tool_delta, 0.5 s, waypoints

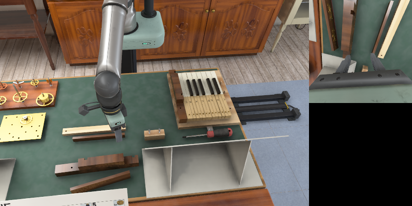R -120 768 513, 3 100 -8, -42 8 91, 58. Base. Camera 891, 2 76 65, 100 -2 0

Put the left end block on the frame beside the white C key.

R569469517502502531500 B500500500
